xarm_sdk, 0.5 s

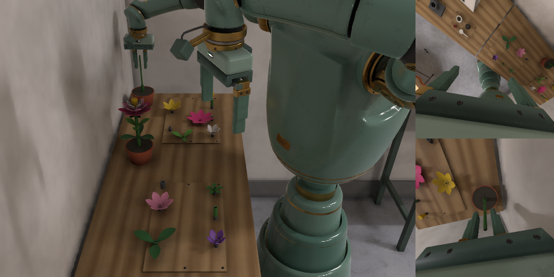R 310 -746 169, 1 0 -100, 90 -44 1, 25. L 436 180 488, 0 0 -100, 0 -100 0, 110. Base. Camera 736 739 858, -36 -74 -56, -90 43 1
right.set_servo_cartesian([309.9, -746.4, 169.3, 179.6, -0.5, 63.8])
right.set_gripper_position(196)
left.set_servo_cartesian([436.1, 179.9, 487.6, 180.0, -0.2, 0.1])
left.set_gripper_position(850)
base.move(0.0, 0.0, 0.0)

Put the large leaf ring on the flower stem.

right.set_servo_cartesian([308.6, -747.1, 188.5, 179.8, -0.5, 62.6])
left.set_servo_cartesian([436.3, 180.1, 487.4, 180.0, -0.2, 0.1])
